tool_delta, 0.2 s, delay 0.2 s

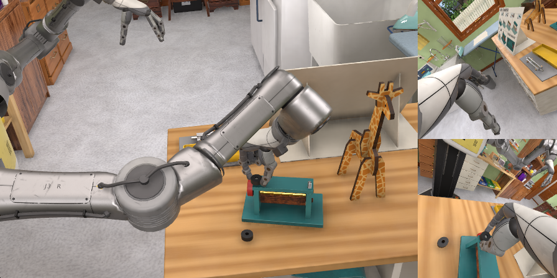R 56 645 800, -2 100 1, -76 -3 65, 12, tips 15 31 134, 16 69 136, 7 48 67, -11 47 60. L -256 492 1343, 0 100 0, -98 0 -17, 104, tips 9 10 133, 25 -112 135, 6 -113 135, -11 -113 131. Camera 758, -5 55 83, 100 8 0

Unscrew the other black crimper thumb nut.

R500500500500500500506t499495500i500505500m500500500r500500500 L500500500500500500500
